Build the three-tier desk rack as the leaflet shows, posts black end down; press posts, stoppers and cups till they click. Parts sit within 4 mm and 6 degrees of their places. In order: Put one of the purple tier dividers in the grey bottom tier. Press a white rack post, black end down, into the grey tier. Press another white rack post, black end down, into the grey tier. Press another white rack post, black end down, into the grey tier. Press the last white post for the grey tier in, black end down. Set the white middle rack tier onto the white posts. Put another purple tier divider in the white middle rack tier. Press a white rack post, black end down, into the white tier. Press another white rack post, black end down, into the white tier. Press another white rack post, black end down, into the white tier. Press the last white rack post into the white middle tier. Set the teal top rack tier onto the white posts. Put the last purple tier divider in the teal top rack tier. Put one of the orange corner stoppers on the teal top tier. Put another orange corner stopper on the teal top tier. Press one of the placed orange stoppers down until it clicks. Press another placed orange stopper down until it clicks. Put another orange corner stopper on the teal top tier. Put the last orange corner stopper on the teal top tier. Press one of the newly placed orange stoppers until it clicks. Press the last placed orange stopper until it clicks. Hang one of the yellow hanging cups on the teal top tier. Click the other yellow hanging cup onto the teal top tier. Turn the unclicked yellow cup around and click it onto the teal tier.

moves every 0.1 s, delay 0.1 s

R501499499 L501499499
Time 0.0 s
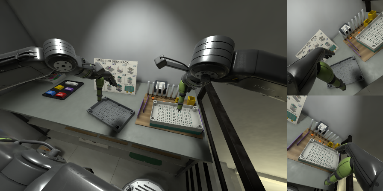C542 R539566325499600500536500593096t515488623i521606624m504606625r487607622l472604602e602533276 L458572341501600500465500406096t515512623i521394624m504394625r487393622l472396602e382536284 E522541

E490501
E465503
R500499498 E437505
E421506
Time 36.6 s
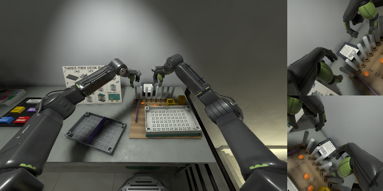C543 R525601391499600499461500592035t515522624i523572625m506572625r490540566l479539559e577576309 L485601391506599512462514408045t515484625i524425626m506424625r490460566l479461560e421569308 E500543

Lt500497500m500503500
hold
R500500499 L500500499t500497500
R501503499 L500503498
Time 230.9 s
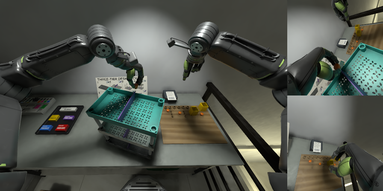C543 R555567362499600499547501588024t515527624i524566625m506567625r490541565l479540559e605539297 L491567344500600500437500422017t516467624i523436625m507435625r490457556l478459551e406539301 E500543

Lt501487496i499507498m500506498
Lt501486495
R500500499t500494500i500506500m500505500 Lt501485495m499507498
R499506501500501500500
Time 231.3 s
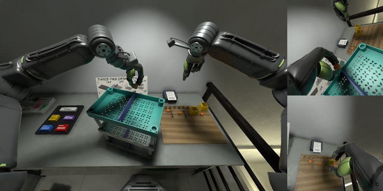C543 R555567362499600499547501588024t515527624i524566625m506567625r490541565l479540559e605539297 L491567344500600500437500422016t516467623i523436625m507435625r490457556l478459551e405539301 E500543

R499516504500502500500 Li499508498
R499531507500503500500
R500541510500504500500 L499498499
R500539509501504500500
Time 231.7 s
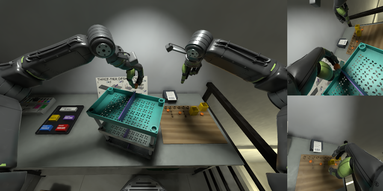C543 R555577365499600499550501587035t515522624i524572625m506572625r490541565l479540559e604545299 L491567344500600500437500422016t516467623i524437625m506435626r490457556l478459551e406539301 E500543

R500531507501503500500
R499527506500502500500e497510503 Lt501487496i499507498
R498526507500502500500 L499498498
R498526507501503500500
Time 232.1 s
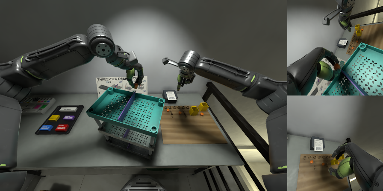C543 R555591369499600499554501584035t515522624i524572625m506572625r490541565l479540559e603551300 L491567344500600500437500422016t516467623i524437625m506435626r490457556l478459551e405539300 E500543

R498526507501503500500
R498527507500503500500 L499499498
R499528507500503500500 L499499498
R499527507
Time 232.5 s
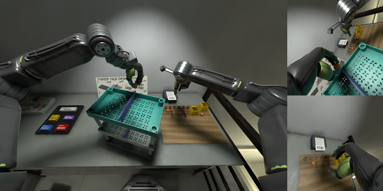C543 R554604372499600499557501582035t515522624i524572625m506572625r490541565l479540559e600557302 L491567343500600500437500422016t516467623i524437625m506435626r490457556l478459551e405539300 E500543

R499527507501502500500e490511506
R499527507501503500500 L499499499
R499526507501503500500 L499499499
R499528507500503500500
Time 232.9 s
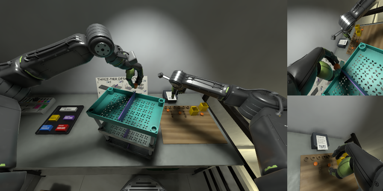C543 R554616376499600500561501580035t515522624i524572625m506572625r490541565l479540559e596562304 L490567344500600500437500422016t516467623i524437625m506435626r490457556l478459551e405539300 E500543

R499527507500503500500
R500527506
R499528505501502500500
R499537507501504500500e483517505
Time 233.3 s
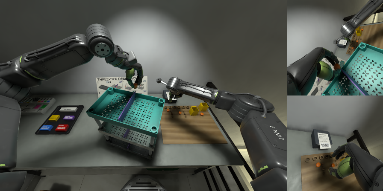C543 R554629380499600499563501577035t515522624i524572625m506572625r490541565l479540559e592569305 L490567344500600500437500422016t516467623i524437625m506435626r490457556l478459551e405539300 E500543

R499546509501504500500e478521505
R500547506e479522504
R500541503500501500500e482521501
R500529500
